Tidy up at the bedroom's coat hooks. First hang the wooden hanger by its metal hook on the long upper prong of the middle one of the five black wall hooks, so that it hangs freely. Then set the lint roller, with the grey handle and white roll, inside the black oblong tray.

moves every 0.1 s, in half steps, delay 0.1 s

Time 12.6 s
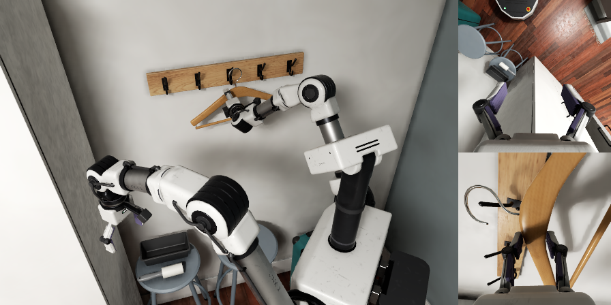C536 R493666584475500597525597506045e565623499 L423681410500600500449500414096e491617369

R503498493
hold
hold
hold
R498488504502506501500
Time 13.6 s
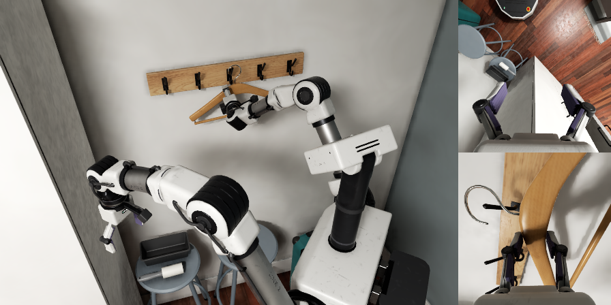C536 R492662589485498599527596506045e559625500 L423681410500600500449500414096e491617369

R503520532502500496500
R503526526
R504528520502500496500
R501526516
R498524514
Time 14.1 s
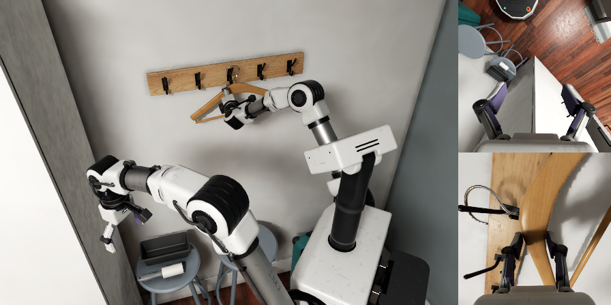C536 R492668597485497599530595507045e558631506 L424681410500600500449500414096e492617369

R496522514499500502500
R494520513500500504500
R493518510499500506500
R489512506498500508500
R486510502498500508500
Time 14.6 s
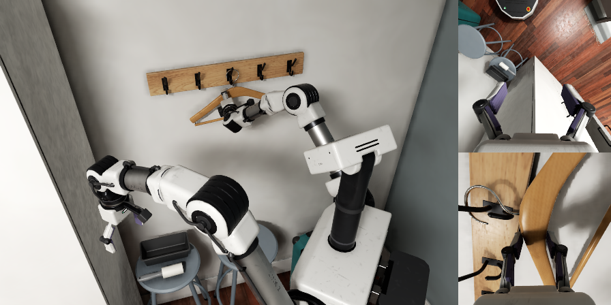C536 R490674601486498599527596506045e554635509 L423681410500600500449500414096e492617369

R486504498498500508500
R487502494499500506500
R492498494
hold
R502496496500498500500
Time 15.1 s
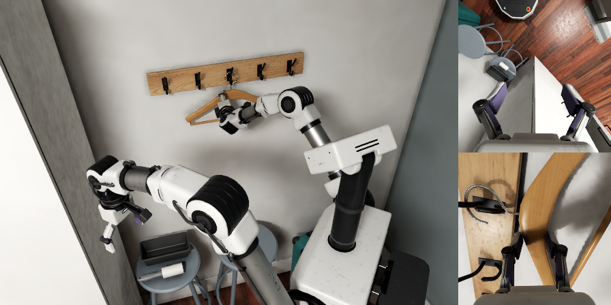C536 R487676601486498599522597505044e551636508 L423681410500600500449500414096e492617369

hold
hold
R502496496
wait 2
R502496496
R502494496
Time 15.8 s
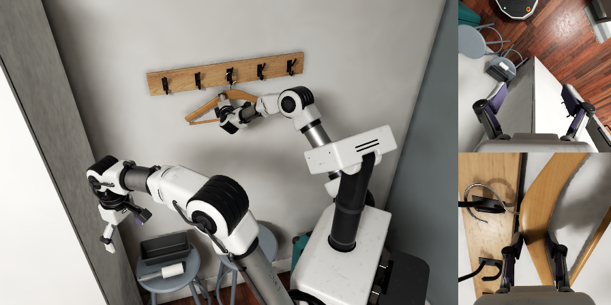C536 R487675601485498599522598505044e551636509 L423681410500600500449500414096e492617369

hold
hold
hold
R500496496500500500527
hold
hold
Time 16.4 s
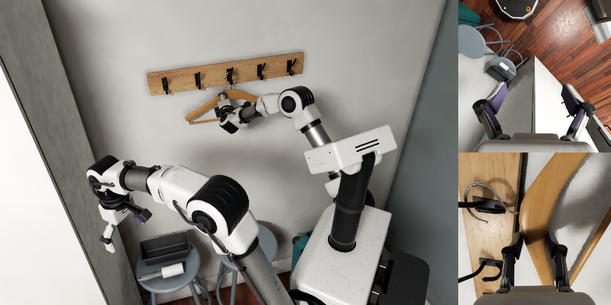C536 R486675601485499599521598505054e551636508 L423681410500600500449500414096e492617369

hold
R503500495
R505500485
R509498471
R511496452
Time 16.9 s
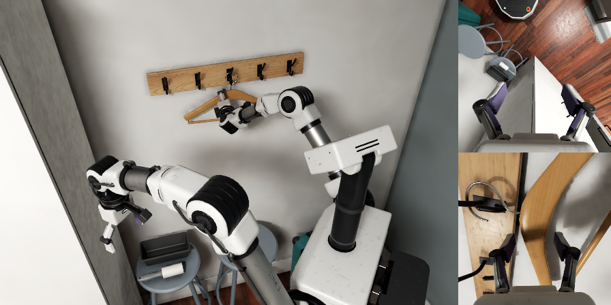C536 R487675599485498599522598505072e552635507 L423681410500600500449500414096e492617369

R513498440
R514496436
R513498440
R509498462
hold
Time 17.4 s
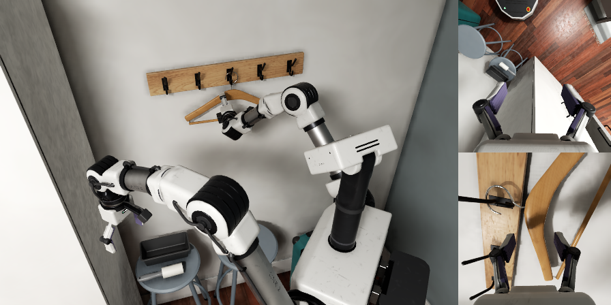C536 R490675586485498599522598505071e553629500 L423681410500600500449500414096e491617369

R503500499500502500500
hold
hold
hold
R503496495
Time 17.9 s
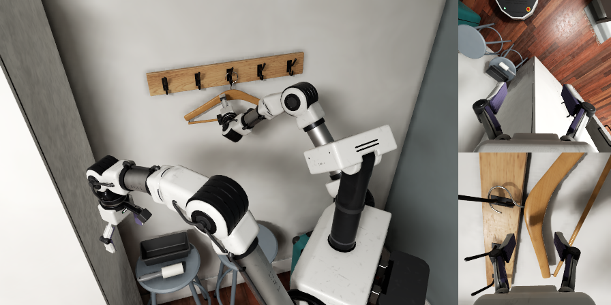C536 R490675586486498599522598505072e552629500 L423681410500600500449500414096e492617369

hold
L502500496
R501504498 L501504498
R501510498e493518501 L501512498e491518505
R502518496e495526502 L501520498e494528504
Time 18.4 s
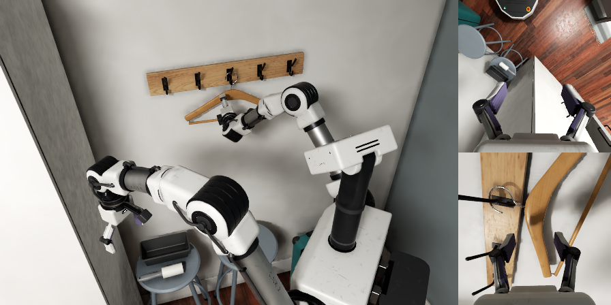C536 R490676586486498599522598505071e552630500 L423681410500600500449500414096e491618369

R503524497e496534500 L502526496e494536504
R503530497e495538502 L502530496e494538504
R503538497e494546504 L503538497e494544504
R502546496e492550503 L503546497e493548506
R501550498e489554504 L501552498e491550505
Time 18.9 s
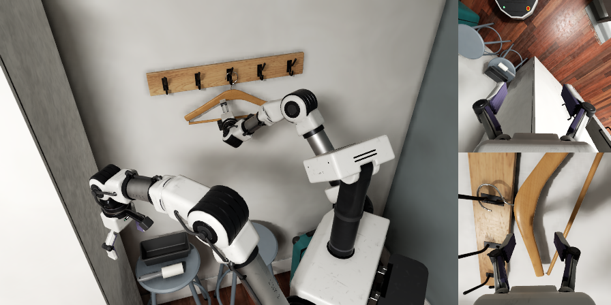C536 R490684586486498599522598505071e552638500 L423689410500600500449500414096e491626369

R501552498e489554504 L501552498e491550505
R501548498e492552503 L502550496e492550503
R502546496e494552504 L503546497e494550504
R503544497e495552502 L504544495e494550504
R503542497e495550502 L503544497e494550504
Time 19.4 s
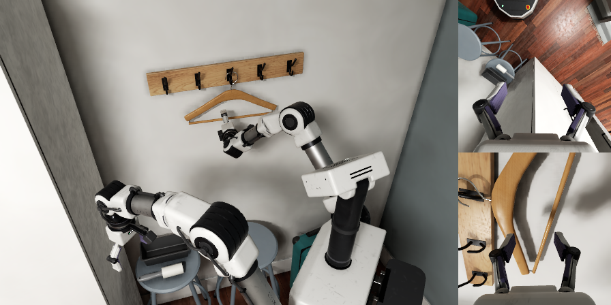C536 R489697586486498599522598505071e552650500 L423702410500600500449500414096e491638369

R503542497e495550502 L502544496e492550503
R502540496e495550502 L501542498e491550505
R501544498e493550501 L501544498e494550504
R501542498e493550501 L502544496e494550504
R502544496e495550502 L503546497e494550504
